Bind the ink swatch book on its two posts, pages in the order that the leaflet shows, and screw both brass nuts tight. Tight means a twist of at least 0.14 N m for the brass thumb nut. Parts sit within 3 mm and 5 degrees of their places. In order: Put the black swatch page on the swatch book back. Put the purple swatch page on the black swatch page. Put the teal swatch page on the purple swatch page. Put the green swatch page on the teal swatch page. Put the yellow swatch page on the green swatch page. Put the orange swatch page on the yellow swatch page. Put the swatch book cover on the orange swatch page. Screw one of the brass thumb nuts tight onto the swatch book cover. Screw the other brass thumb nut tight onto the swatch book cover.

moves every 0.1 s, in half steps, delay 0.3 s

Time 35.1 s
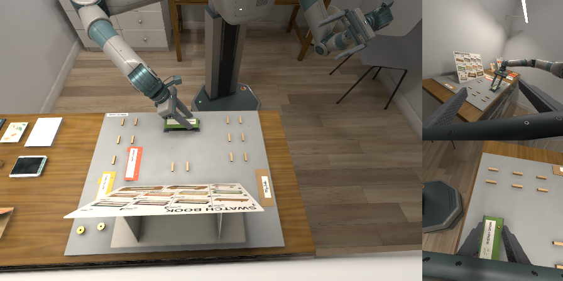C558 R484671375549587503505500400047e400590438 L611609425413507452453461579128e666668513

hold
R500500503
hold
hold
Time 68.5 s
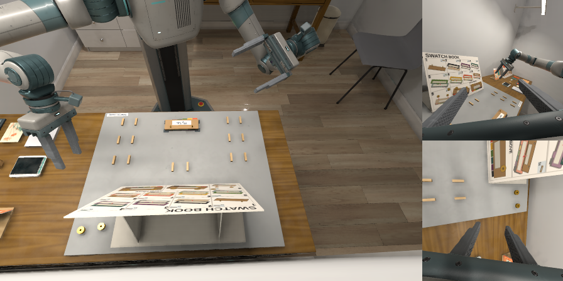C558 R395644317497591460486460410061e320587378 L530609380416507446448461576128e579668472

hold
hold
hold
hold
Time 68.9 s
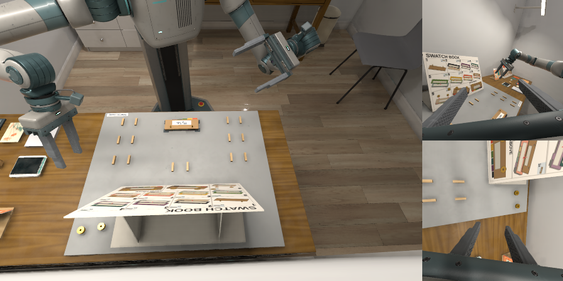C558 R396644317496591459486459410061e320587378 L531609381416507446448461576128e579668472

R503506480506482508479
R505516456513462515500
R512528425521436522500
R516536404526418525500
R515542392529406526500
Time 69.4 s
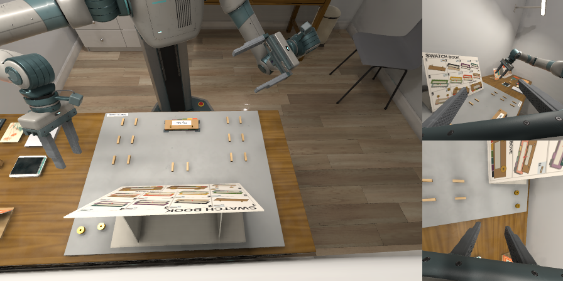C558 R396644316496592461491460409040e321587376 L530609381416507446448461576128e579668472

R511544390529400526500
R511546390528400521500
R511548390527400517500e596506417
R512552392525402511500
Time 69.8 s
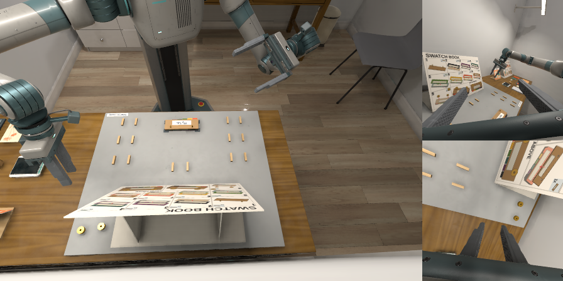C558 R398650303498596472531474408040e328588368 L530609381416507446448461576128e579668472

R512552395525404507500
R511554407521414505500
R510554428515432504500
R506544454508454501500
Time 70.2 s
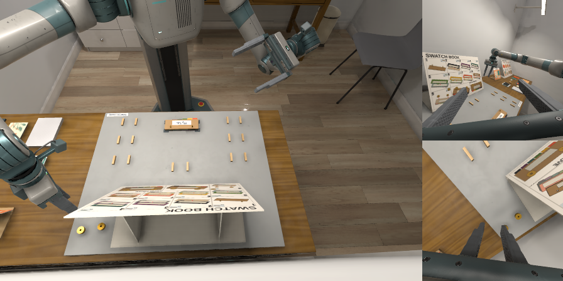C558 R399659282499600490581495442040e347590352 L530609381416507446448461576128e579668472

R503526478
hold
hold
hold
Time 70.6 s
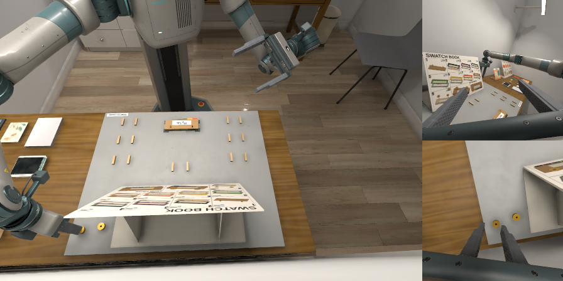C558 R401668270500600500597500475040e360593345 L530609380416507446448461576128e579668472

hold
hold
hold
hold
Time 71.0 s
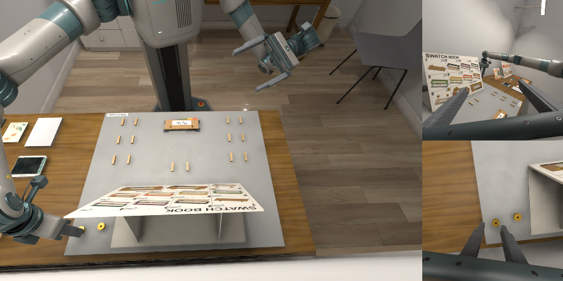C558 R401669270500600500597500478040e360593345 L530609381416507446448461576128e579668472

R500496500
hold
R501496502
hold
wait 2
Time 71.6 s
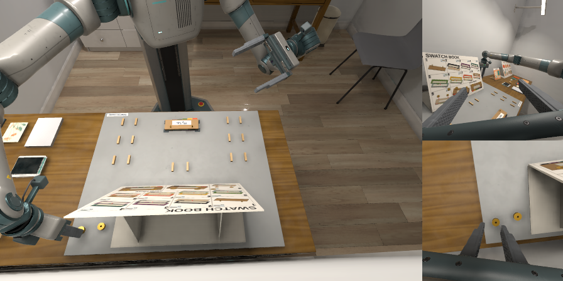C558 R401669269500600500597500478040e361593345 L530609381416507446448461576128e579668472

R509510508500488500500
R516524515500480500500
R516538515501480502500
R511542512
R506532508
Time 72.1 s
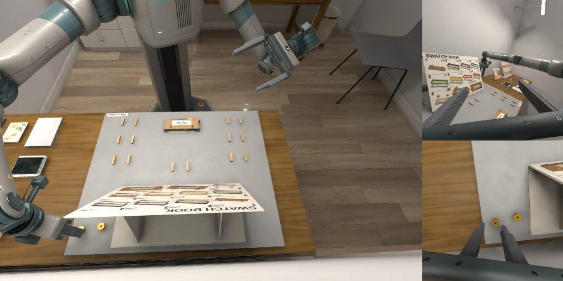C558 R401670270500600500598500480040e361593345 L530609381416507446448461576128e579668472

hold
hold
hold
R500498503
